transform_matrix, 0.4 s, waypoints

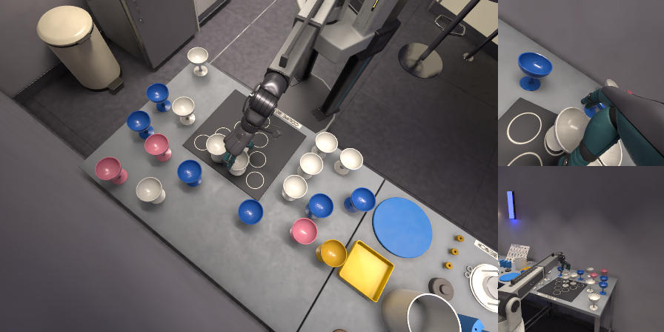R 752 426 134, -1 4 -100, 98 18 -1, 93, tips 14 -10 122, 24 104 119, 6 105 123, -8 31 74, -18 31 67. Base. Camera 940 718 981, -22 -27 -94, -85 52 5
matrix: -0.182 0.983 -0.014 0.752 0.983 0.182 0.035 0.426 0.038 -0.008 -0.999 0.134; gripper: 0.093; thumb: 0.014 -0.010 0.122; index: 0.024 0.104 0.119; middle: 0.006 0.105 0.123; ring: -0.008 0.031 0.074; little: -0.018 0.031 0.067
base: 0.000 0.000 0.000

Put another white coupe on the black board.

matrix: -0.425 0.905 -0.015 0.687 0.905 0.426 0.018 0.467 0.023 -0.006 -1.000 0.167; thumb: 0.015 -0.010 0.122; index: 0.024 0.104 0.120; ring: -0.008 0.032 0.077; little: -0.018 0.032 0.070
